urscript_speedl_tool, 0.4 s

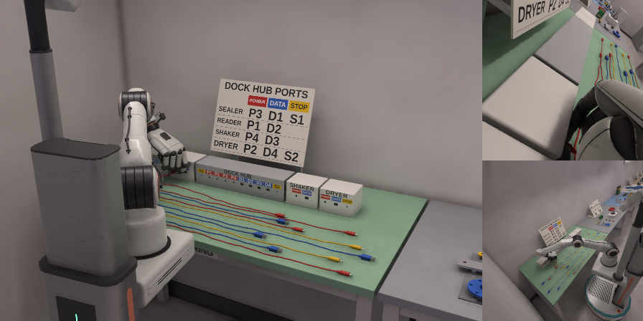R -279 800 2006, 1 100 2, 84 0 -54, 0, tips 24 54 153, 26 80 155, 9 64 89, -14 61 79, -31 59 72. Base. Camera 831, 0 35 94, 100 1 0

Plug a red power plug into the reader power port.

speedl(in_tool([0.015, -0.004, 0.000, 0.01, 0.01, 0.06]), a=5)
rq_move(255)
set_thumb([-0.003, 0.003, -0.005])
set_index([-0.003, 0.001, 0.002])
set_middle([0.000, 0.000, 0.000])
set_ring([0.000, 0.000, 0.000])
set_little([0.000, 0.000, 0.000])
set_base([-0.001, 0.000, 0.001])
